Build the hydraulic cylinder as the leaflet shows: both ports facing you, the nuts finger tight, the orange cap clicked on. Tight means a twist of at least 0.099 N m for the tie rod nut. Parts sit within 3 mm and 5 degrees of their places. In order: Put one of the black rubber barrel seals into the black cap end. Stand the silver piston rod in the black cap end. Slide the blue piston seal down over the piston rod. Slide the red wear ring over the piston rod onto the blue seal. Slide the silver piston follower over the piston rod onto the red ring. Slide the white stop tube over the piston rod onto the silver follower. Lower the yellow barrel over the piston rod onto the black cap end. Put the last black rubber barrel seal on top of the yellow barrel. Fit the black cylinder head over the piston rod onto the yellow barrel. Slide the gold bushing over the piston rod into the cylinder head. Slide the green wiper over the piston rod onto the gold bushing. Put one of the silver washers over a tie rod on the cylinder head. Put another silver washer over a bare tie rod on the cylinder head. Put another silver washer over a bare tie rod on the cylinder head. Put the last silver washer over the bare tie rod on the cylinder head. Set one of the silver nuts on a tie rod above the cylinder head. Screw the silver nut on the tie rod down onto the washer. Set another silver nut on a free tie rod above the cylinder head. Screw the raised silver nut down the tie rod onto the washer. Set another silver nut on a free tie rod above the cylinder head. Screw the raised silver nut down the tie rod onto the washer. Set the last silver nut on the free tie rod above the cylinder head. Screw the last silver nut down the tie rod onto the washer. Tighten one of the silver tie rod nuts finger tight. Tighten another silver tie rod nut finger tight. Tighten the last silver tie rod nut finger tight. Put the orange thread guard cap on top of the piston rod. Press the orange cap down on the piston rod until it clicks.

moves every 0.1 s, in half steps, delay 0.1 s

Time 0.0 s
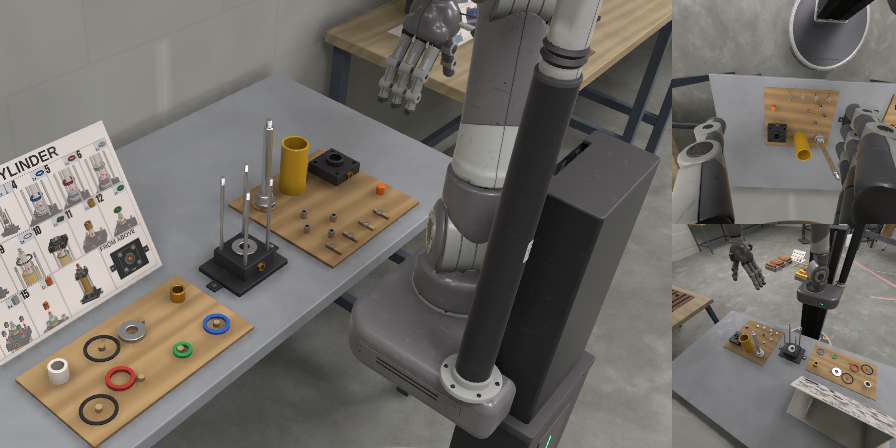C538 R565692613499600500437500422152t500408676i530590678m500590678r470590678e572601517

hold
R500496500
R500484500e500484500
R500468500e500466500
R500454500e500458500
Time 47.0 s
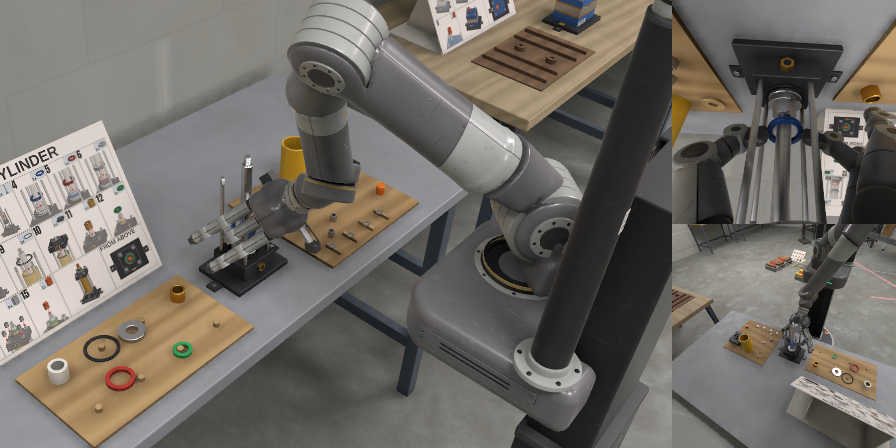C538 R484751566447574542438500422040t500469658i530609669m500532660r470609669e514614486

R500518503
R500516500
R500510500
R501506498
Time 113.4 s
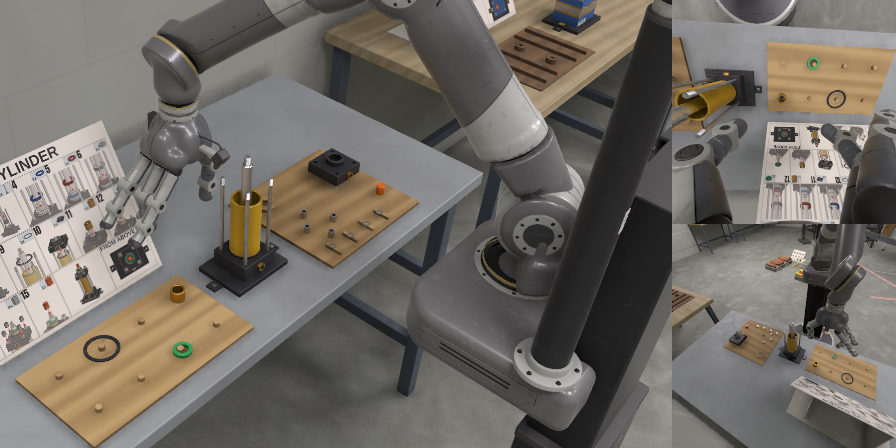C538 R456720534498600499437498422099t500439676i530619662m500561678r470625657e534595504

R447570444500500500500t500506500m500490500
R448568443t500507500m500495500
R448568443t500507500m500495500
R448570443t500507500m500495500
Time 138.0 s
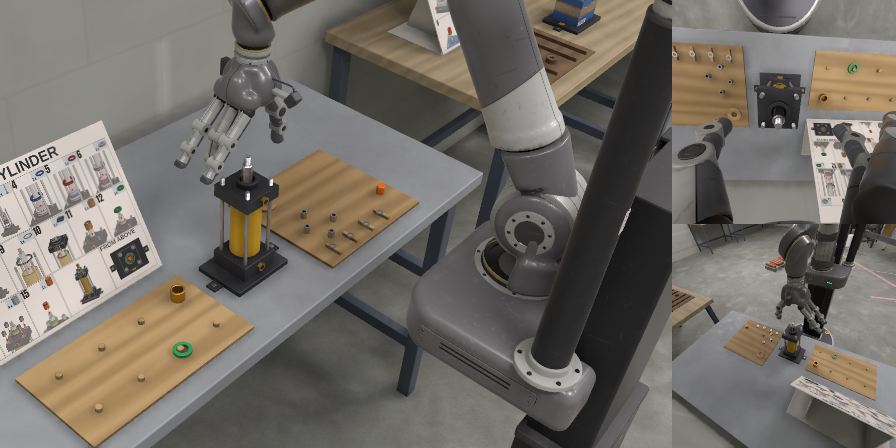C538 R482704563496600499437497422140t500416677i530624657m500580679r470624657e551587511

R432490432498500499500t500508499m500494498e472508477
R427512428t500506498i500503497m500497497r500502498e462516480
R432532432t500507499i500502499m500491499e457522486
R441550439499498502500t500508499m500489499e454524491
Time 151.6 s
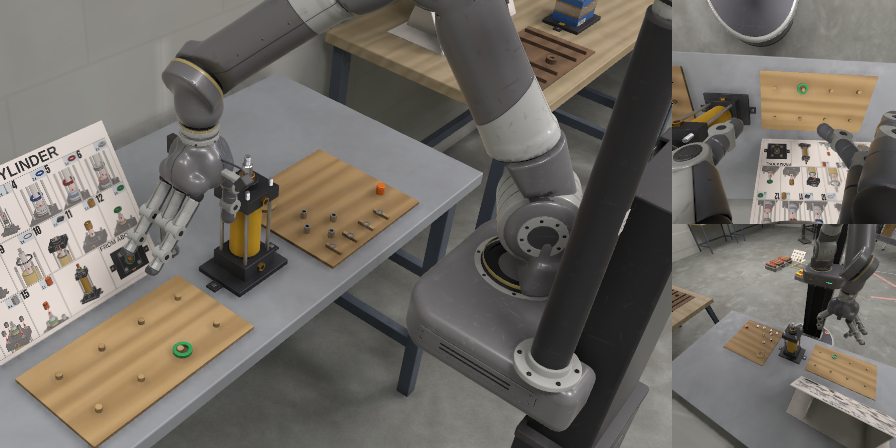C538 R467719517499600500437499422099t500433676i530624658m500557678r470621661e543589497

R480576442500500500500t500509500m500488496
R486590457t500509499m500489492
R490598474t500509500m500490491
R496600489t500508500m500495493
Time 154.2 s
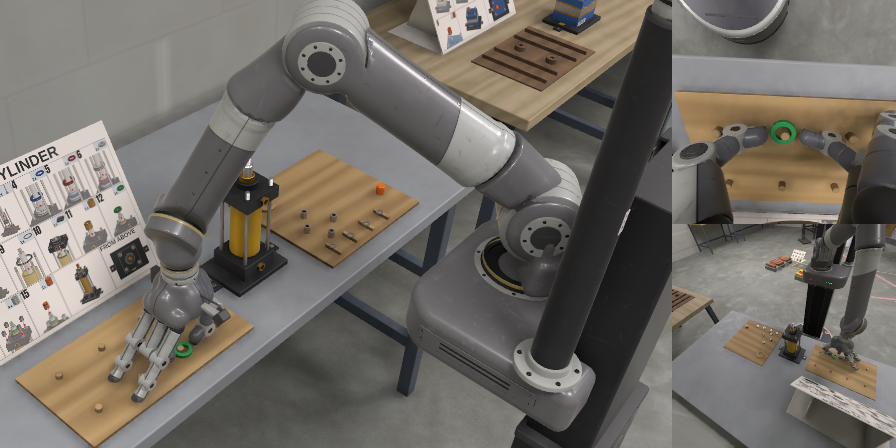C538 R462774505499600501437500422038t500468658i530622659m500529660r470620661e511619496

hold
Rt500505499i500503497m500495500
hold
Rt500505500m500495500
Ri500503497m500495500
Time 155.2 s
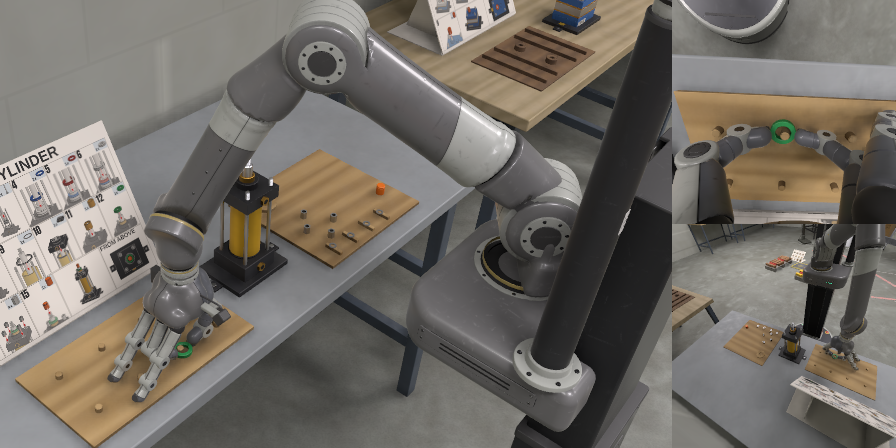C538 R462774505499600501437500422027t500472658i530620661m500523660r470620661e511619496

Ri500494504r500496503
Rt500504499i500494505r500497503
Ri500492505r500497502
Ri500492505r500497502
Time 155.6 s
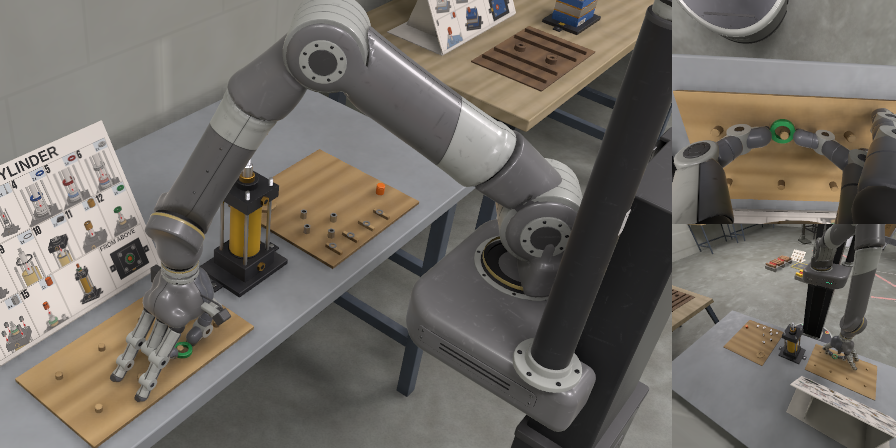C538 R462773505499600500437499422026t500473658i530615665m500522660r470614666e511618496

R502494501m500495498r500496503
R502478501i500492505r500494504
R500454500i500492505r500496502e521468484
R500428500i500493504r500499501e532454482
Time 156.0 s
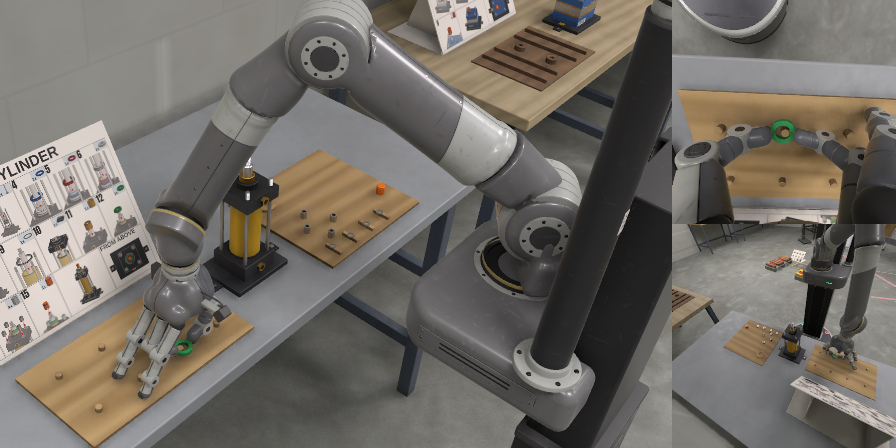C538 R462771506499600500437499422025t500473658i530607670m500522660r470611668e512617496

R500412500t500504498r500497501e543444488
R500404503e550444492
R502402510r500501499e553446494
R508402519m500495498e556448501
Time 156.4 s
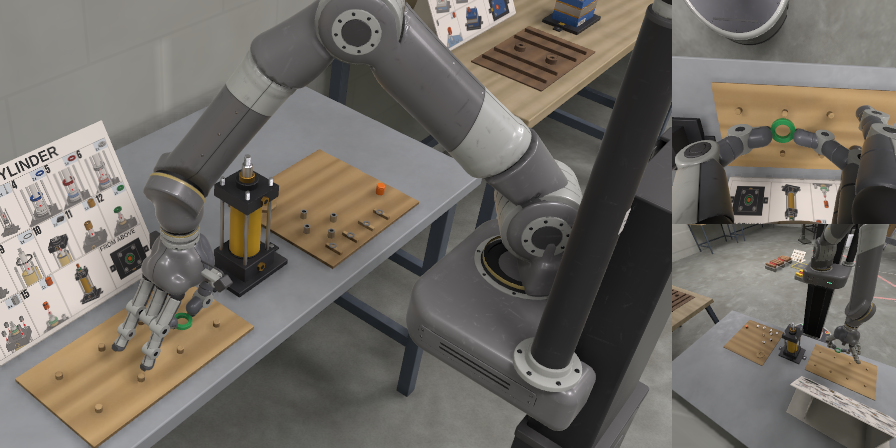C538 R462753506499600501437499422025t500473658i530601673m500522660r470604673e522605494

R514408534e554454510
R519416553e551460516
R524430569e545468521
R528440577e540476524
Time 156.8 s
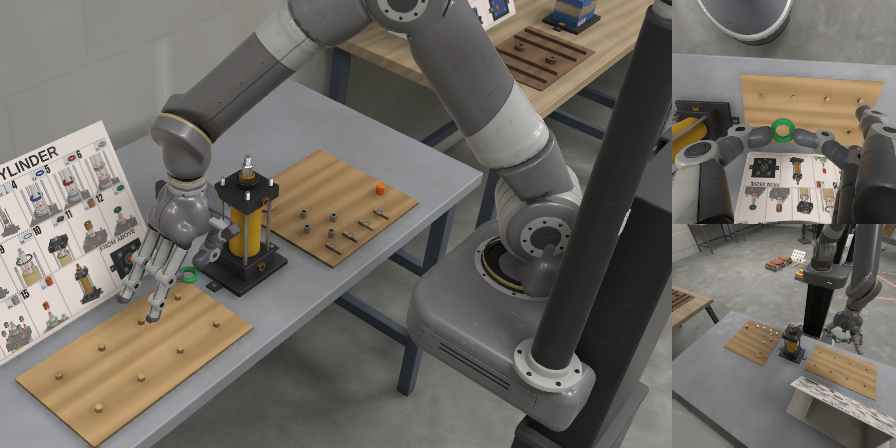C538 R465732513498600501437500422025t500474658i530601673m500522660r470606672e534594495

R530448584
R532454588
R532456588
R532456585
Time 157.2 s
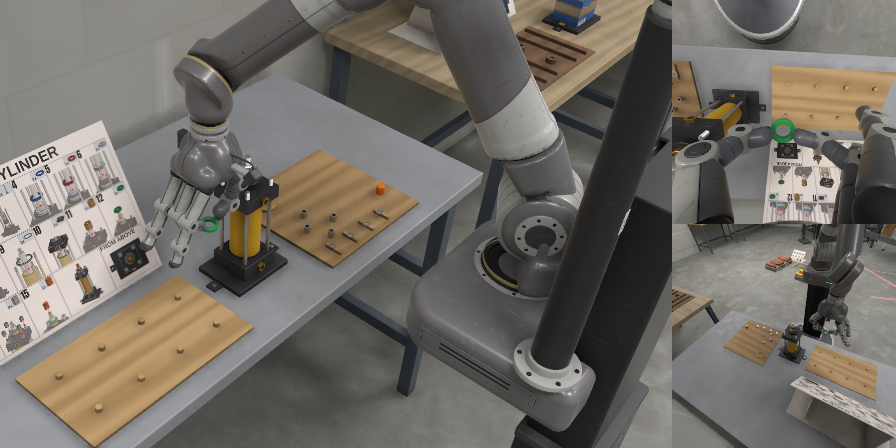C538 R472720531499600500437500422025t500474658i530601673m500522660r470606671e543589501

R531456586
R531458589
R531466589
R532482585
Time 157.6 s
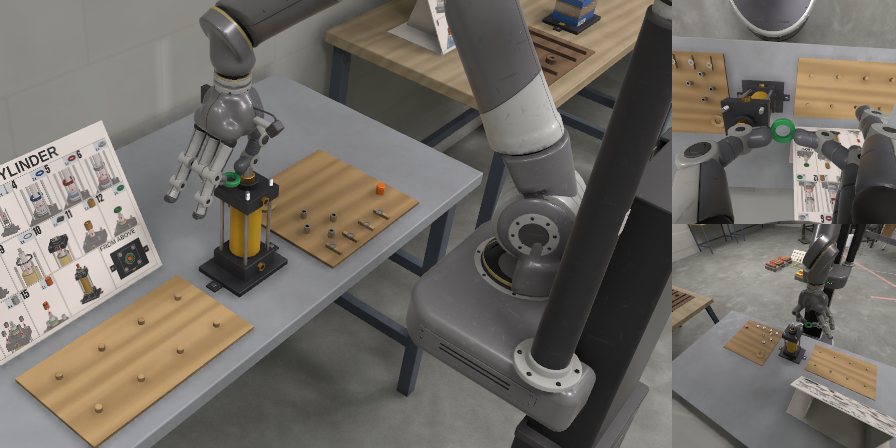C538 R479710551499600500437499422025t500474658i530601674m500522660r470606671e549587507

R524502566
R512522536
R506524512
R502516501
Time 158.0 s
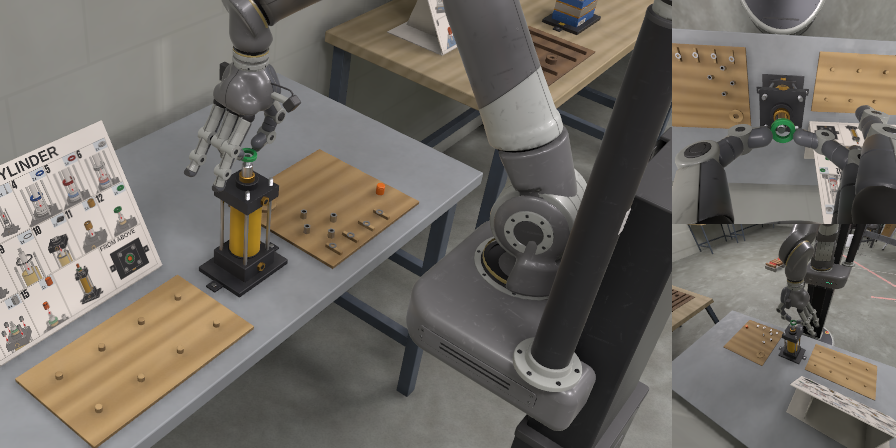C538 R484710565499600500437499422025t500474658i530601674m500522660r470606671e549588512

hold
R500500500
hold
hold
hold
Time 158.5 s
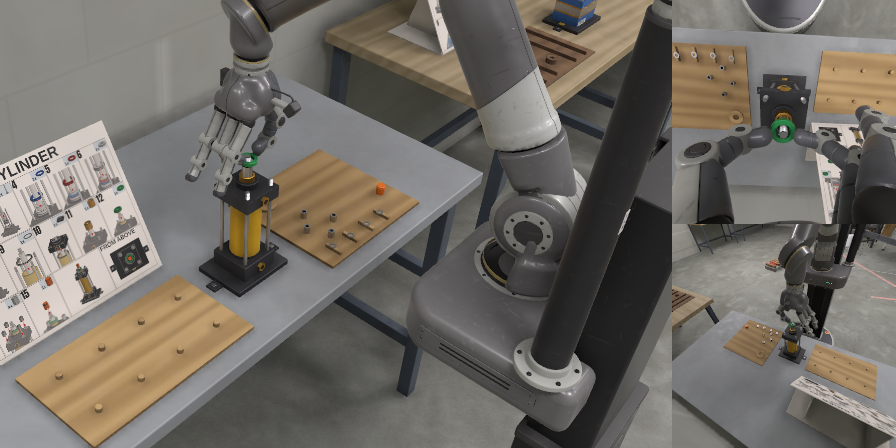C538 R484712565499600501437500422025t500474658i530601674m500522660r470606671e548589513

hold
R500506500497500497500
R497512500494500495500
R496514502
R499516502
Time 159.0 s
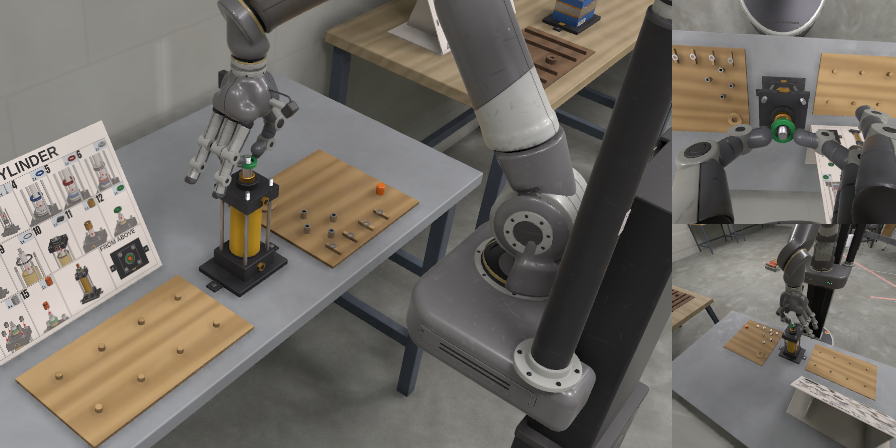C538 R484713565501600498437499422025t500474658i530601674m500522660r470606671e547590514

R500516500e490506500
R500516500e488506498
R500514500
R500512500
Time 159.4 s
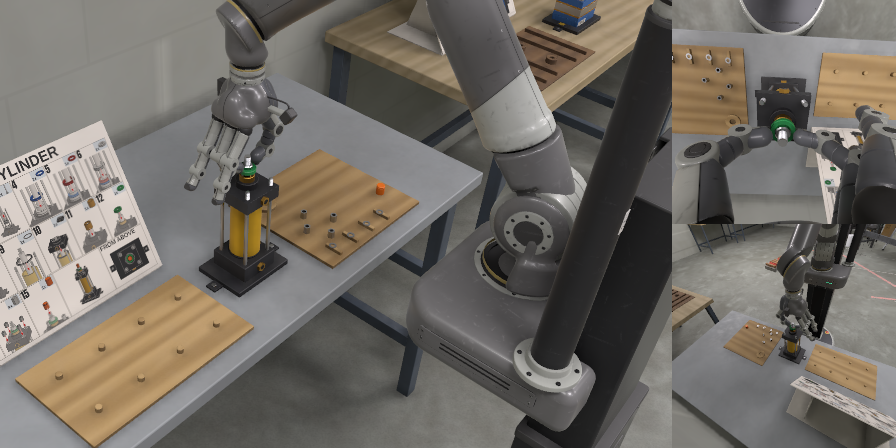C538 R484717565502600498437499422025t500474658i530601674m500522660r470606671e544592515

R500508500
R500504500
hold
hold
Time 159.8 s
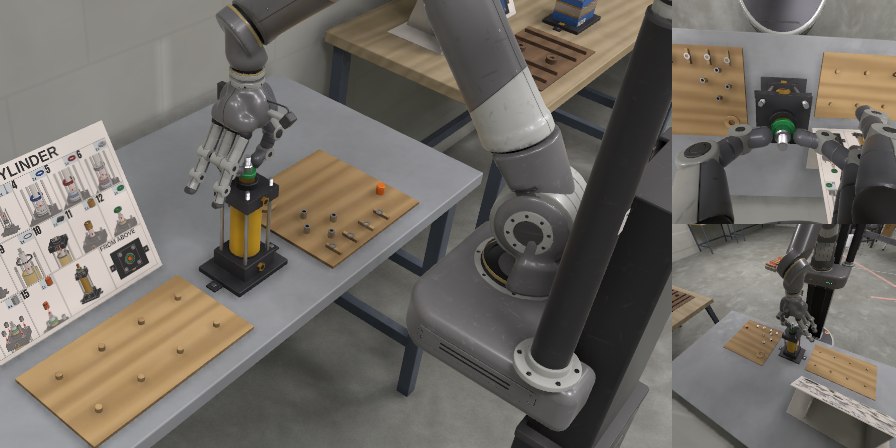C538 R484718565502600498437499422025t500474658i530601674m500522660r470606671e544592515

hold
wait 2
Rt500502500m500497499r500502498
Rt500500499m500499500r500501500
Rt500498500m500502500
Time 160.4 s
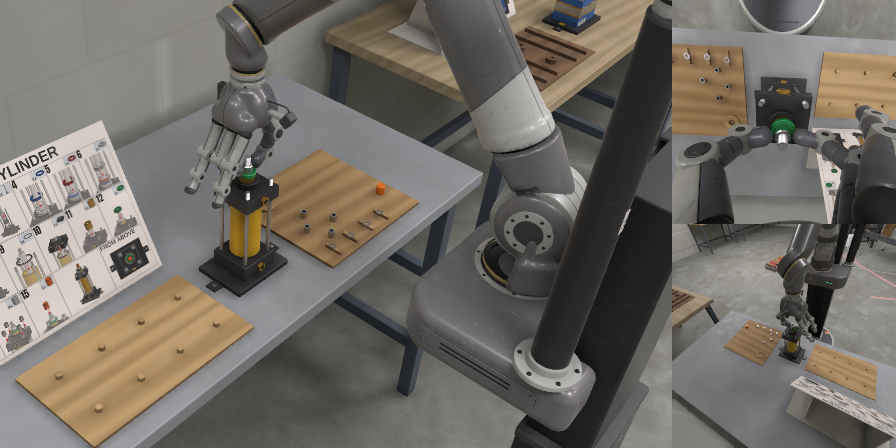C538 R484718565501600498437499422025t500474658i530601674m500522660r470606672e544592515

Rt500497500m500503500r500502499
Rt500495500i500503498m500506500r500503498
Ri500513492m500506500r500510493
Ri500516490r500511492
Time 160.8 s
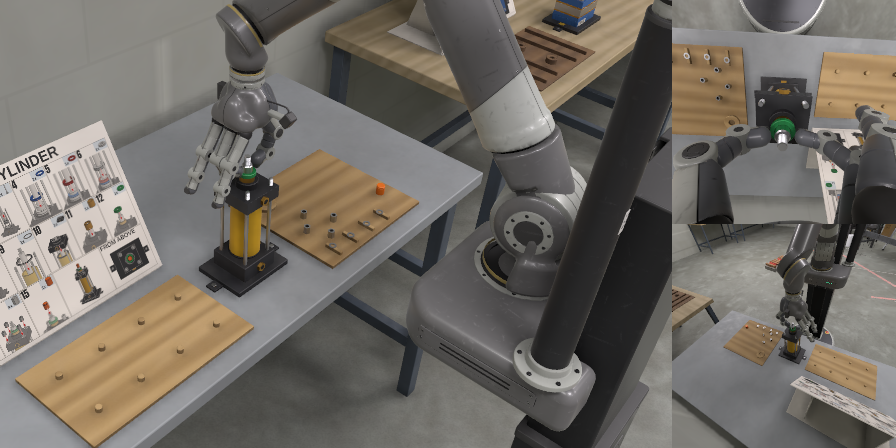C538 R484718565501600498437499422030t500471658i530601673m500525660r470607671e544592515

Rt500499500i500517488r500509493
Ri500511491r500508494
Ri500507494r500508493
Ri500504496
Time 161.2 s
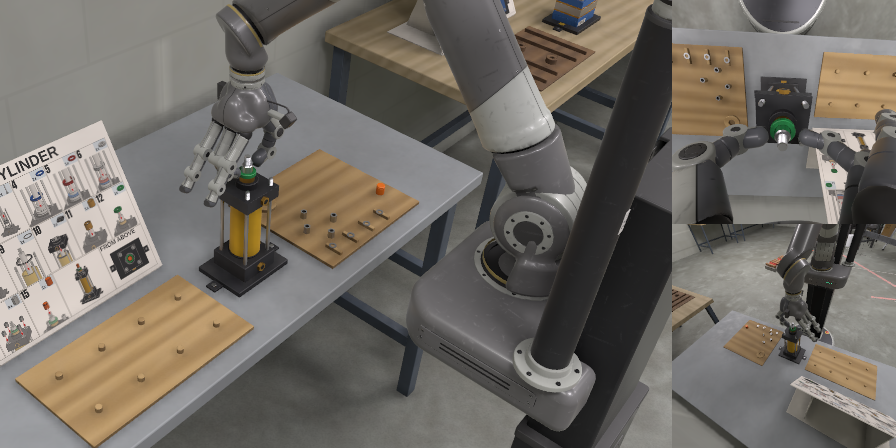C538 R484718565501600498437499422037t500469657i530620661m500529660r470619662e544592515

Ri500503498
Rr500504496
hold
Rr500504496
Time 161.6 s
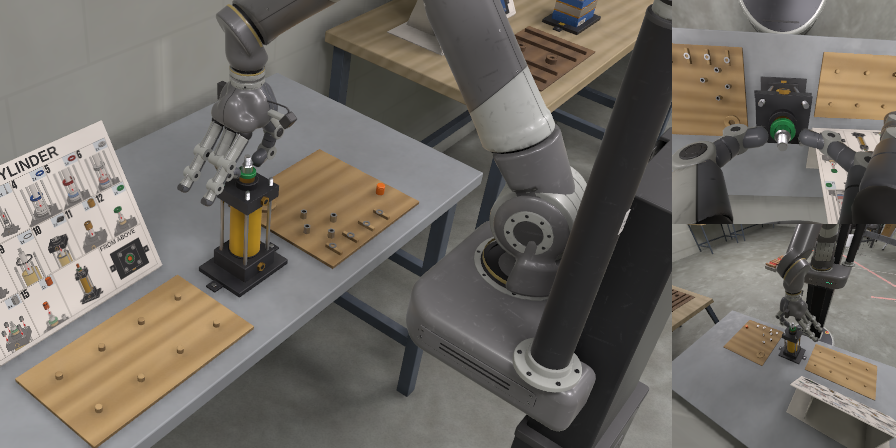C538 R484718565501600498437499422037t500468658i530625656m500529660r470622660e544592515

R500490500
R502472501
R512454504t500501500m500499500r500503497
R528442513
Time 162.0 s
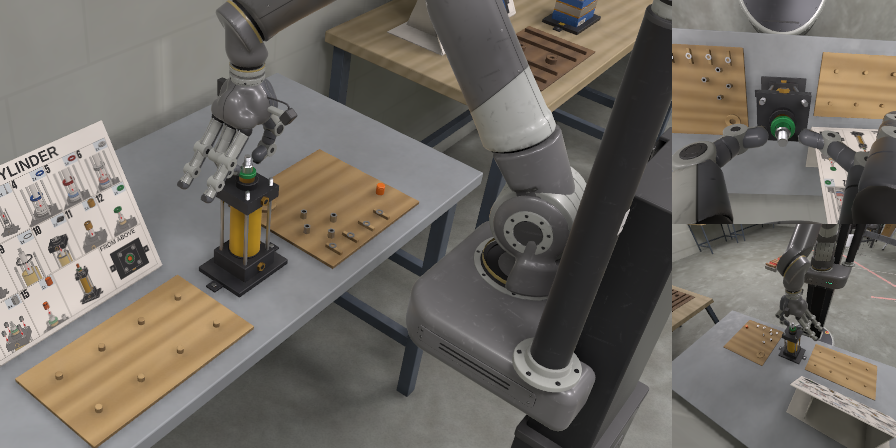C538 R484715566501600498437499422037t500469658i530625657m500529660r470622660e545591514

R552452524t500501500m500498499
R578480537499500502500t500503499i500497503m500495498r500501499
R593502547t500501500i500499500m500499499r500504497
R599512549502500501500t500502499i500498501m500497499r500502498
